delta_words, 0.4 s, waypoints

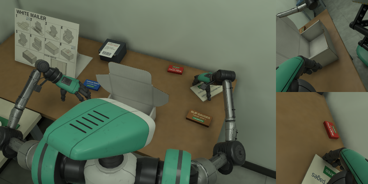R 257 1080 911, 0 100 1, -50 -1 86, 96, tips 15 -9 124, 21 107 124, 4 108 125, -13 104 121, -28 99 105. L -346 987 801, 1 100 0, -97 1 23, 96, tips 15 12 123, 21 -103 125, 4 -106 125, -13 -107 122, -28 -105 102. Base. Camera 1094, -4 76 65, 100 6 0

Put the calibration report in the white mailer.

R right 21 down 4 near 23 tipnear 1 cw 24 close 10t501504501i500497501m500496501r500498500l500502500 L right 1 tipaway 0t500500501i500498500m500500500r500500500l500500500 B500500500
